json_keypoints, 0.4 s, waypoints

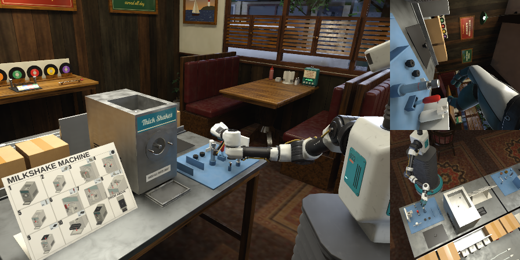R 406 -718 175, -20 -78 -60, 74 -52 44, 30, tips 15 24 124, 24 69 125, 7 69 125, -10 41 65, -21 40 59. Base. Camera 490 689 759, 3 -93 -36, -100 -4 3
{"arm": {"points": [429.9, -624.4, 246.8, 388.0, -704.8, 164.3, 424.8, -730.8, 186.0], "thumb": [14.9, 24.3, 124.1], "index": [23.6, 69.5, 125.4], "middle": [6.6, 69.2, 125.0], "ring": [-9.8, 40.7, 65.5], "little": [-21.1, 39.6, 59.1]}, "base": [0.0, 0.0, 0.000]}

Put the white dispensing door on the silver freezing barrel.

{"arm": {"points": [377.0, -771.6, 229.3, 308.5, -814.8, 137.2, 346.9, -847.0, 137.5], "thumb": [14.8, 23.7, 124.9], "index": [23.7, 69.5, 125.5], "ring": [-9.9, 40.8, 65.3], "little": [-20.8, 39.6, 59.1]}, "base": [0.1, -0.1, 0.000]}
